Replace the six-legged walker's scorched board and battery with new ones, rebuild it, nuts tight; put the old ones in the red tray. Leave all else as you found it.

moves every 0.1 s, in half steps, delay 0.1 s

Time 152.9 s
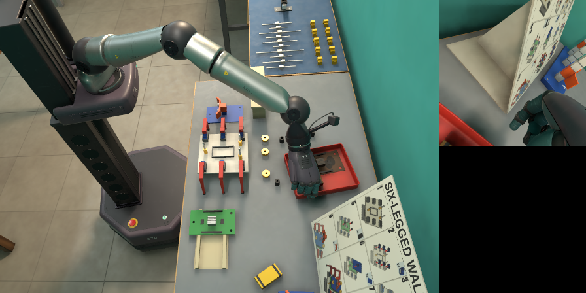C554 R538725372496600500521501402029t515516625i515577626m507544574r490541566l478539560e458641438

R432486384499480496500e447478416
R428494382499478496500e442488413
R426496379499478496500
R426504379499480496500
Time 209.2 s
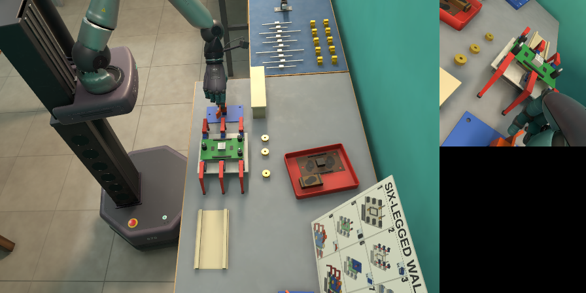C554 R479726460500600500497500400017t515524624i516570626m506543574r490540566l479540559e425606508

R498526498i499501500
hold
hold
hold
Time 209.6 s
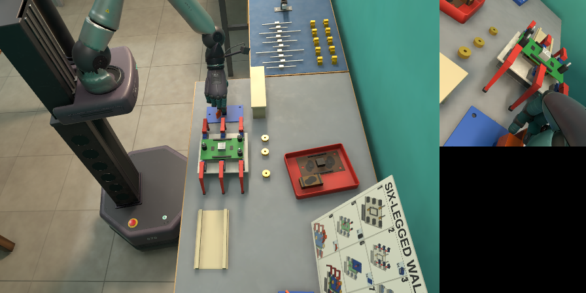C554 R479731460500600500497500400020t515522624i515571626m506543574r490540566l479540559e428609509

Rt500505500i500495500
hold
Ri500494500
Rt500504500i500494500
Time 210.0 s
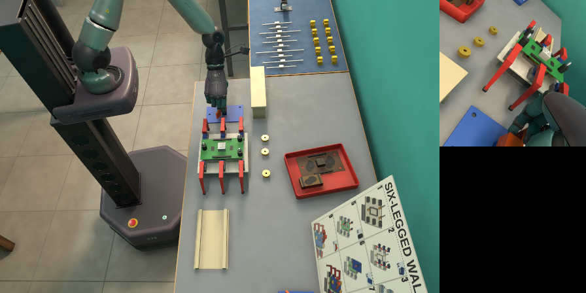C554 R479731460500600500497500400014t515526624i515567626m506543574r490540566l479540559e428609509

Rt500503500i500494500
Rt500503500i501494500
Rt500504500i501493499
Rt499500500i500497499
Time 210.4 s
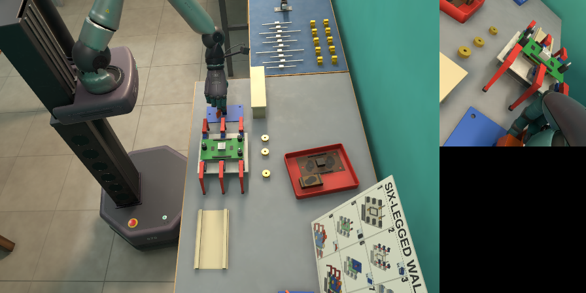C554 R479731460500600500497500400009t515529624i515562626m506543574r490540566l479540559e428609509

Rt500505499i500494498r500500499l500500499
Rt501509497i501490497m500500497r500500497l500500497
Rt501512496i502489496
Rt501511497m500500497r500500497
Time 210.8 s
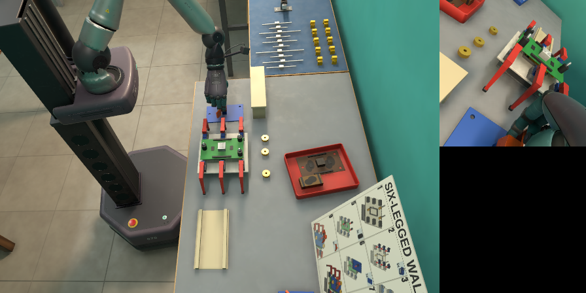C554 R479731460500600500497500400008t515529624i516560625m506543573r490540565l479540558e428609509

Rt501512497i502489496m500500497r500500497l501501498
Rm500500497l501501498
R500498498i501489497m500500497r500500497l501501498
R500490498m500500497r500500497l500500498
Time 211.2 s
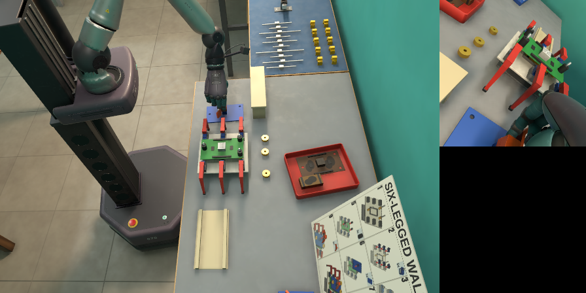C554 R479731460500600500497500400007t515530624i516560625m506544569r490540561l479540555e428609509

R500480498
R497460496m500500497r500501497l500500498
R497438490
R499414476m500500497l500501498e456444455
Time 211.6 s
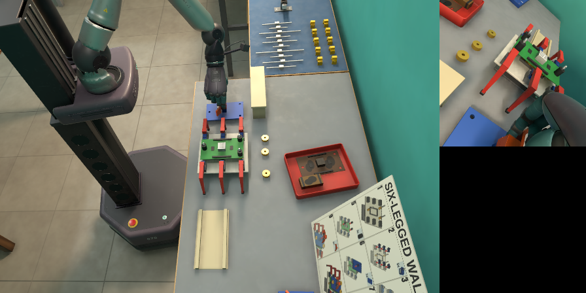C554 R479727460500600500497500400007t515530624i515560626m506544566r490541558l479541553e426607509

R499400458
R499400432m500501498r499501499
R498410409
R500426389
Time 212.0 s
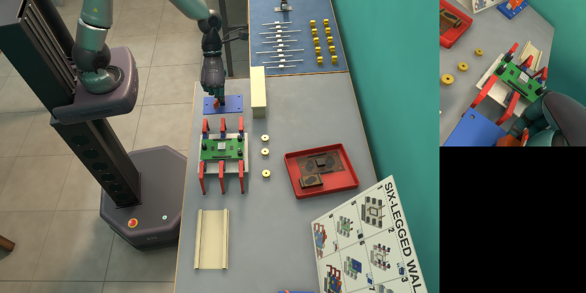C554 R479710452500600500497500400007t515530624i515560626m506544563r490541556l478541551e418597500

R500440375r500502499
R501460369
R501476367
R500492373
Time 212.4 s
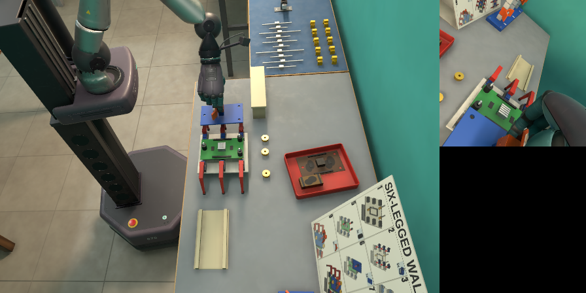C554 R479701433500600500497500400007t515530624i515560626m506545563r490543556l478542551e416592490

R497504385
R497516414
R497526444
R498520472
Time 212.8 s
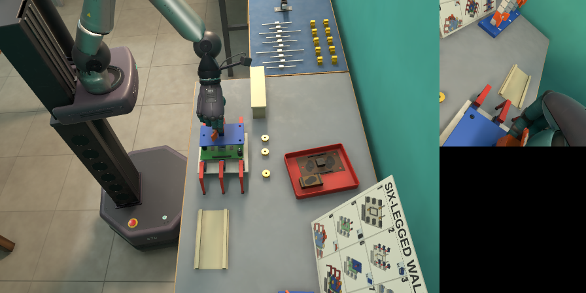C554 R479702411500600500497500400007t515530624i515560626m506545563r490543555l478541551e422594482

R498510488
hold
hold
hold
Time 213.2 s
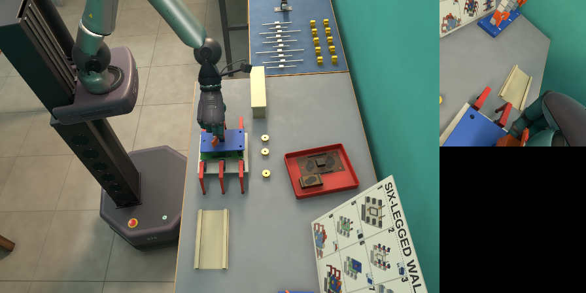C554 R479704409500600500497500400007t515530624i515560626m506545563r490543555l478541551e425595481

hold
R494496499498502500500
R492494499496504503500
R492496499
R494500499
R496504499
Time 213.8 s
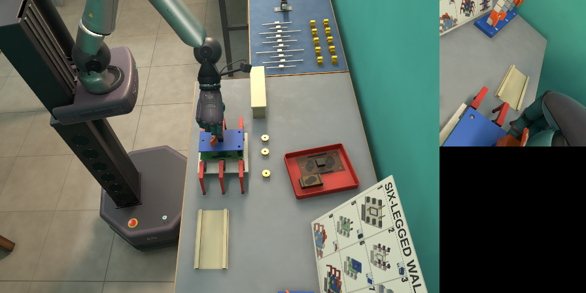C554 R478703409499600498495498400007t515530624i515560626m506545563r490543555l478541551e425596482

R496506499
hold
R498504500
R498504498
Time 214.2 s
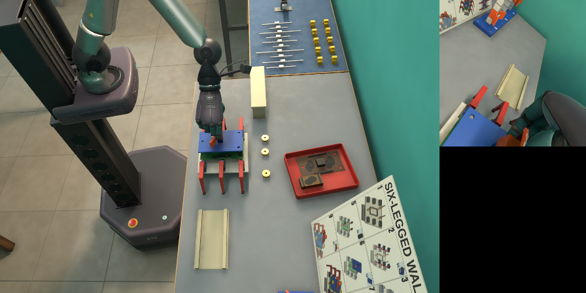C554 R478704409499600498495498400007t515530624i515560626m506545563r490543555l478541551e426596483

R498506498
R498506498
R498508500
R498508500
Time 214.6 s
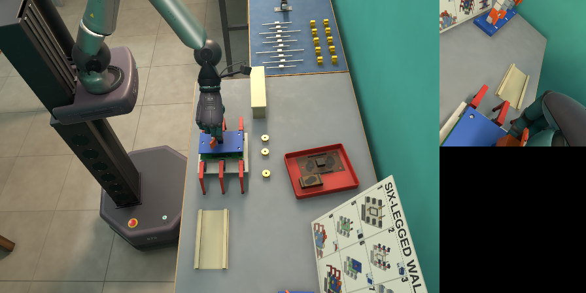C554 R478705409499600498495498400007t515530624i515560626m506545563r490543555l478541551e427597483

R498510500
R498510498
R498508498
hold
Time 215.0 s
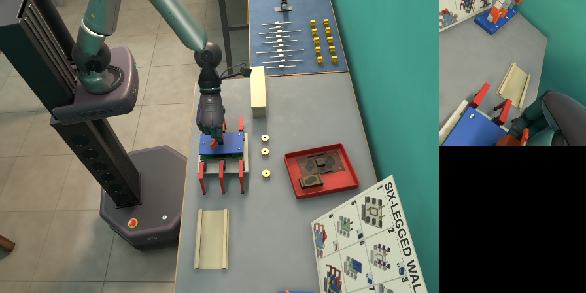C554 R478707409499600498495498400007t515530624i515560626m506545563r490543555l478541551e428598483

R498502500
hold
hold
Rt501506499i501494499
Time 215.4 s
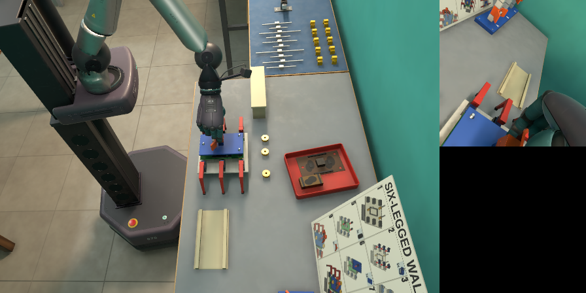C554 R478708409499600498495498400007t515530624i515560626m506545563r490543555l478541551e429598483

Rt500499500i500499500
Rt500498500i500502500
Rt500496500i500504500
Rt500491500i500512499m500500502r500499502l500499502
Rm500497504r500496503l501497503
Rt500497500i500507499m500500505r500499505l500498505
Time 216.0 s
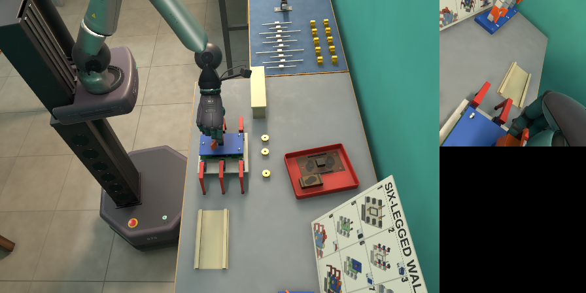C554 R478708409499600498495498400015t515525624i516565626m506545563r490543556l478541551e429598483

Rm500500506r500499504l500499503
R498490498i500499500m500500506r500500506l500500502
R498472498m500500506r500499505l501500502
R507460495m500500504r500500504
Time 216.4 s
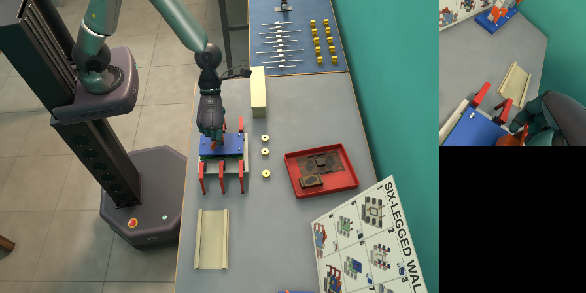C554 R478708409499600498495498400021t515522624i516572625m506544569r490541561l478539556e428598483

R521460489500496500500r500500502
R542482480500494500500l500500502
R565514469502490500500
R582544463502488498500l500500502
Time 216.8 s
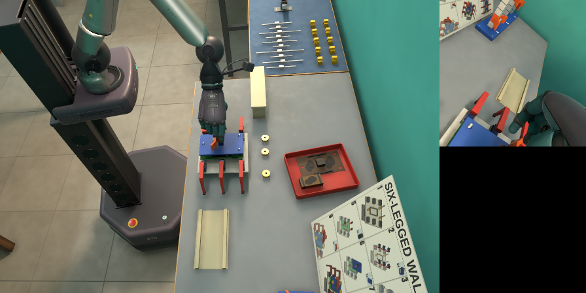C554 R481702407499600498497498400020t515522624i516571625m506544574r490540566l479539558e427596481

R587564458502488498500
R583576459502488498500
R577582460502488498500e577570454
R572586462502488498500e570574452
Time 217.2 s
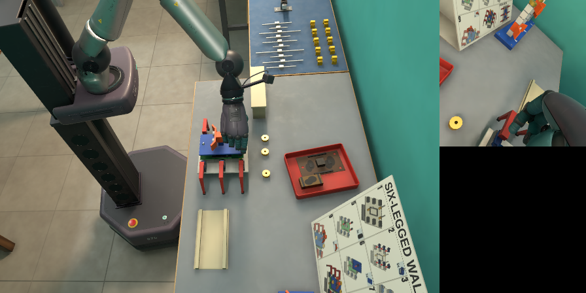C554 R494710402499600499503499400020t515522624i516571625m506544574r490540566l479539560e440606475

R566586465500490498500e565576457
R555580473500492498500
R538568481
R521548489
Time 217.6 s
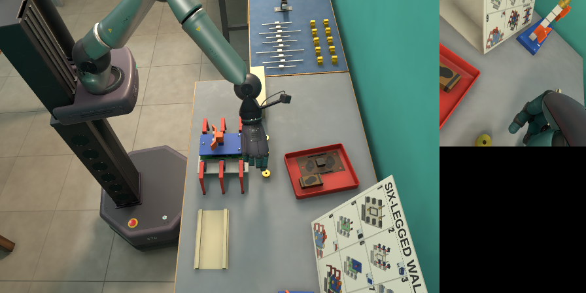C554 R509727394499600500510500401020t515522624i516571625m506544574r490540566l479539560e452619467

R507524495500498498500
hold
hold
hold
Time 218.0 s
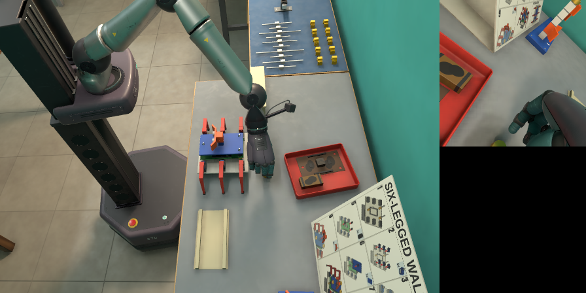C554 R511733393500600500512500401020t515522624i516571625m506544574r490540566l479539560e455624466

hold
R498512502
R498524502
R498534502
R498532500
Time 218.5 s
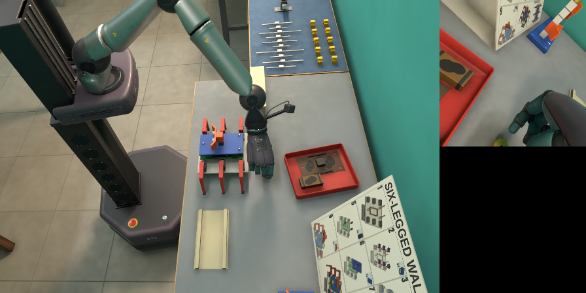C554 R511735393500600500512500401020t515522624i516571625m506544574r490540566l479539560e456625466

R498522500
hold
hold
hold
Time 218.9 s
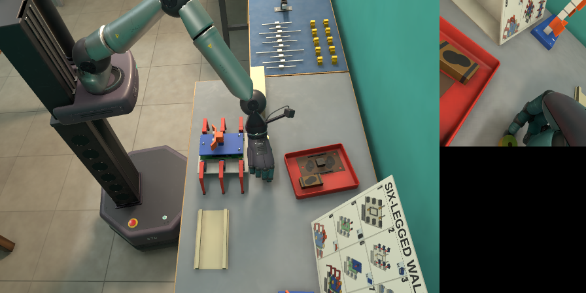C554 R511739393500600500512500401020t515522624i516571625m506544574r490540566l479539560e458628466

Rt499505500i499496500
hold
hold
Rt500504500i500496500
Rt500504500i500496500
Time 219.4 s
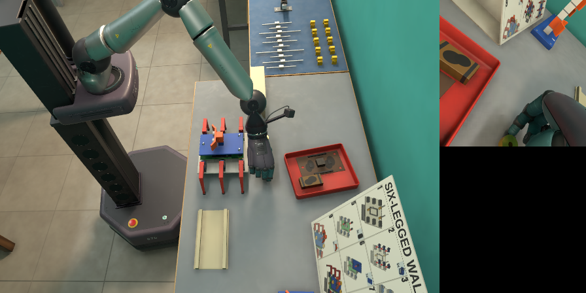C554 R511739393500600500512500401014t515527624i515568625m506544574r490540566l479539560e458628466

Rt500504500i500496500
Rt500504500
Rt501503499i501496499
Rt501507498i501492498m500500498r500500498l500500498
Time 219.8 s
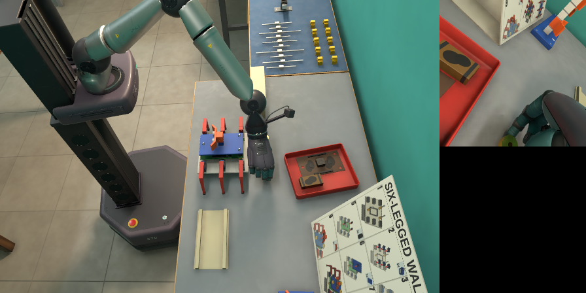C554 R511739393500600500512500401010t515530625i515566626m506544574r490540566l479539560e458628466

Rt501510497i502488497m500500497r500500497l501500497
Rm500500497
Rt501511497m500500497r500500497l501501497
Rm500500497r500500497
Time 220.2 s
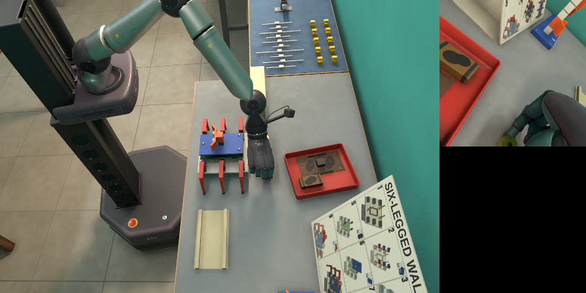C554 R511739393500600500512500401009t515530624i516564625m506544571r490540563l479539557e458628466

Rm500500497l500500498
Rm500500497r500500497l500500498
R498492498
R498484498m500500497r500501497l500501498
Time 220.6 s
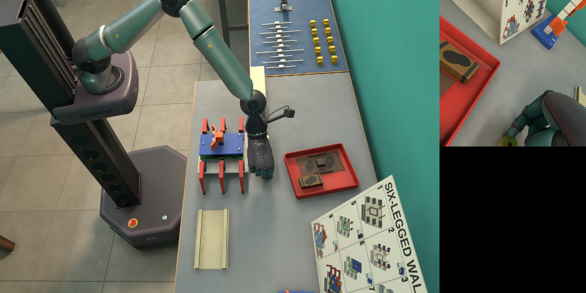C554 R511739393500600500512500401009t515530624i516564625m506544567r490540560l479540554e458628466

R496468501
R494452503m500500497l500501498
R487430508m500501498r499501498
R473412512
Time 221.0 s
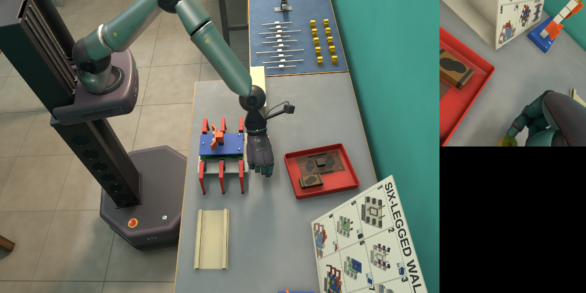C554 R511735393500600500512500401009t515530624i516564625m507544565r490541558l479541552e456625466

R454404520
R439406528m500500499r500502499l500501499
R428418534
R426436534
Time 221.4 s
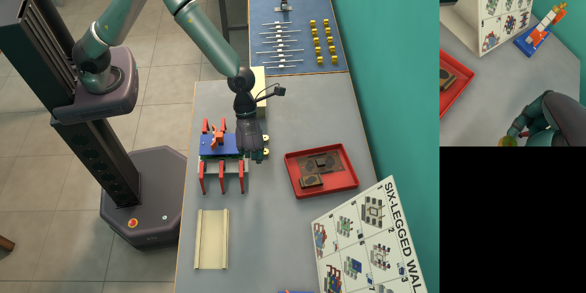C554 R505719396501600500512500401009t515530624i516564625m507545563r490542556l478541551e447612470

R437464528
R452488518
R473502510
hold
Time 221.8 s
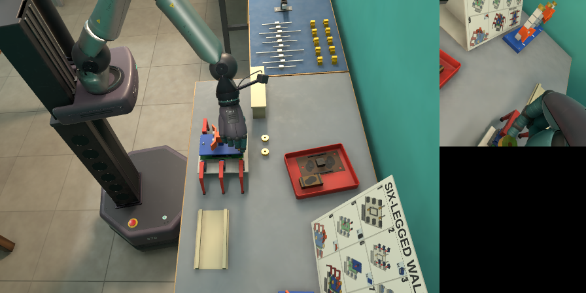C554 R493711402500600500512500401009t515531624i516564625m507545562r490543556l478542550e437603475

R494500501
hold
hold
R498500498496500501500
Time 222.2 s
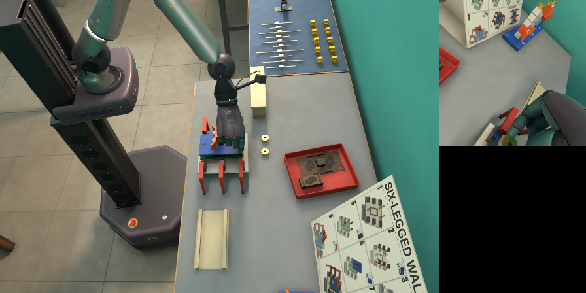C554 R492711402500600500512500401009t515531624i516564625m507545562r490543556l478542550e436603476

R500500498494500501500
R500502500
R498504500
R498506498
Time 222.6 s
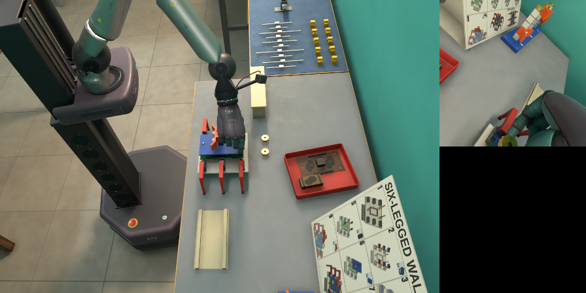C554 R492712402500600497512498401009t515531624i516564625m507545562r490543556l478542550e437604477

R496506499
R498506498
R498508498500504500500e506504497
R498506500500514500500e510510501
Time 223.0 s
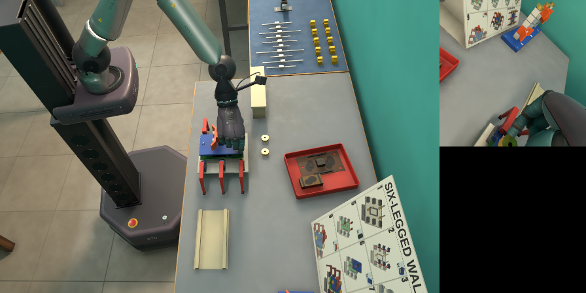C554 R492713402500600497512497401009t515531624i516564625m507545562r490543556l478542550e438604478

R498504498500528500500t503511497
R500500498500536500500
R500500498500540500500
R500500498500540500500
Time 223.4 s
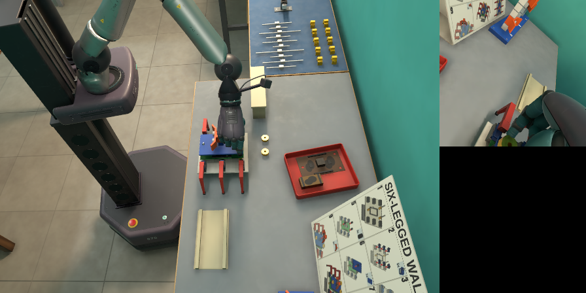C554 R492714402499600497495497400009t515530624i516563625m507545562r490543556l478542550e440606478

R500500498500540500500
R500500498500540500500
R500498498500538500500
R500500498500528500500
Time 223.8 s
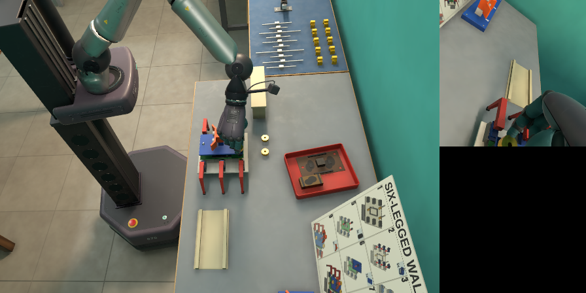C554 R492714402499600497471497404009t515530624i516563625m507545562r490543556l478542550e444611479

hold
hold
hold
Rt502509498i500493498
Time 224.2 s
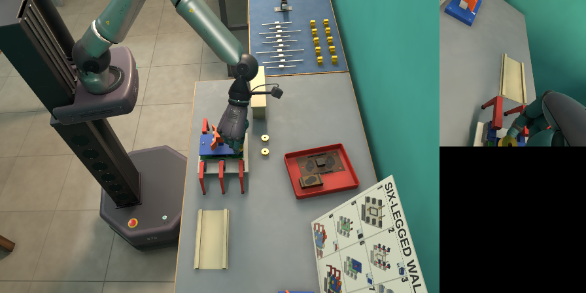C554 R492714402498600497463497407009t515530624i516563625m507545562r490543556l478542550e446613479

R500500500502500502500t501503499i500498499
R503500508504500503500t500499500i500501500
R508502515507500507500t500497500i500503500
R514504526507500509500t500494500i500504500
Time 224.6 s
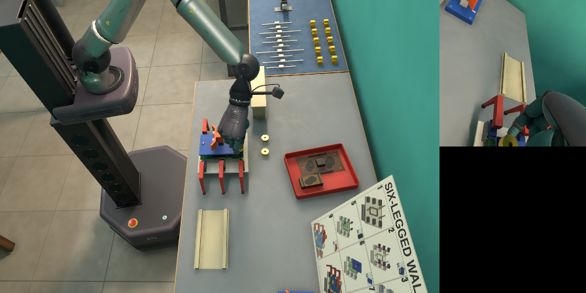C554 R492714403497600499463498407011t515530624i515566625m507545562r490543556l478542550e446613479

R513504537508500511500t500483500i501515499m500499505r500498504l500498504
R504504548t500473500i501526498m500498507l500499503
R493502555504500503500t500476500i502525497m500498508r500498507l501498506
R488500548502500502500i501518498m500500506r500500504l501499502
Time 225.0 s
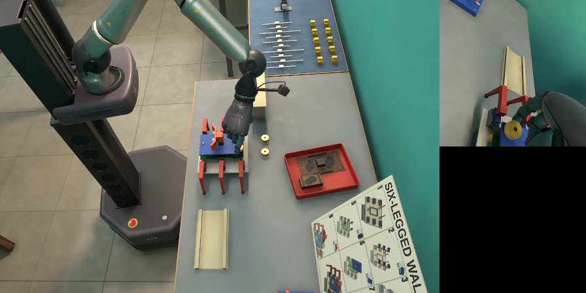C554 R494714407492600502462499407036t515515624i515587625m507543567r490541559l478541553e447614479

R493498535i501509499m500501505r500500503l501498503
R499498524i500501500r500500502l501499503
R506498517i500497501r500500502
R511500511i499493502r500500502
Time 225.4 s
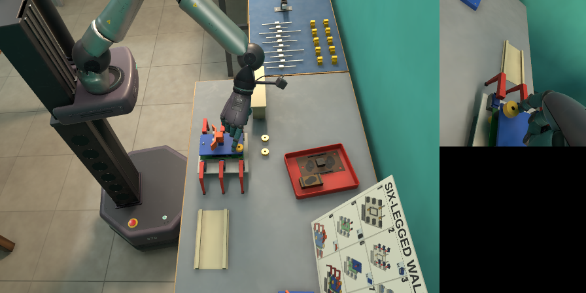C554 R493714415491600503462499407061t514499624i516608622m507543574r490541563l479539558e446613483

R519500504i500490503r500500502l500500501
R529500494i501487504
R541500487i503485504r500499501
R540500485i506483505
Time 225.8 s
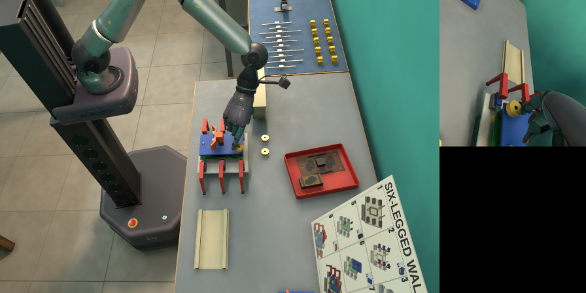C554 R495714415490599503460499408061t514500624i510607622m507544574r490541566l479538559e447615483

R540500483i507480505
R528502484i508474506
R506504485i503472505
R487500481i500492501
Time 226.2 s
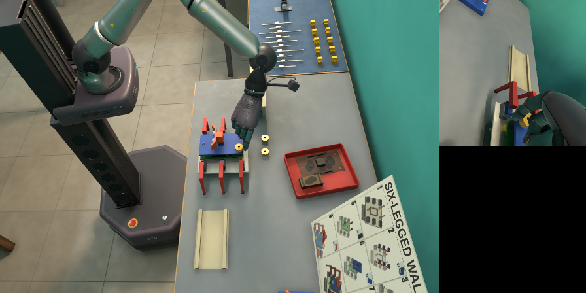C554 R501715412490599503462499408051t514500624i518588626m507544574r490540566l479538559e450618480

R480496486i498506499
R475498497i497511499
R471498506i497510498e486480502
R461500511i497508498e483478506
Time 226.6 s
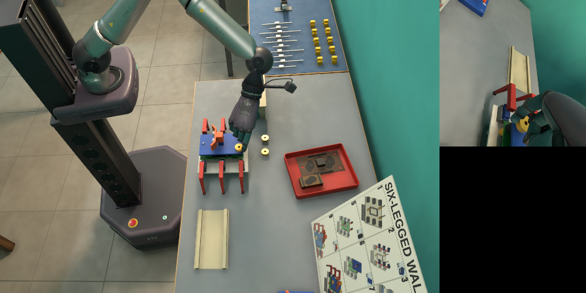C554 R499715410491600503463500407053t515499624i518591626m507544574r490540566l479538559e449616479

R458498518i497503499
R471498524i496497500
R487498526i496494501
R501500522i497493501
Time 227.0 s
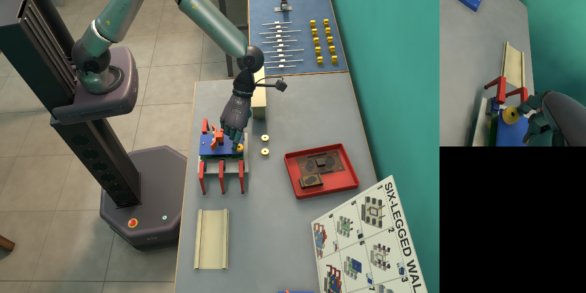C554 R493714412491600503463500407058t514499624i516600624m507544574r490540566l479538559e446612481

R506500517i499493501
R513498510i501495501
R516498502i501497501
R527500492i502497501
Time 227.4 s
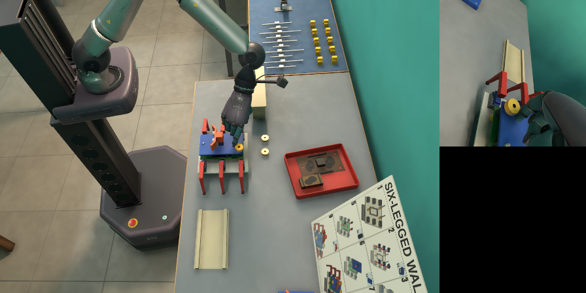C554 R494714416491600503462499407054t514499624i512594625m507544574r490540566l479538559e446613482

R536502483i503498501
R538502479i504501501
R527500472i504507500
R506498471i503508500
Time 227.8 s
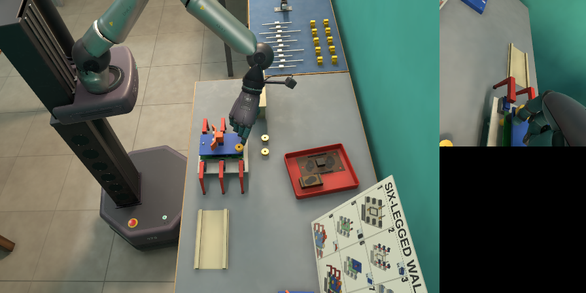C554 R500715414491600503462499407051t515499624i515587626m507544574r490540566l479538559e449616481

R496498470i501508499
R489500477
R486500488i499502499
R480498499i499500499
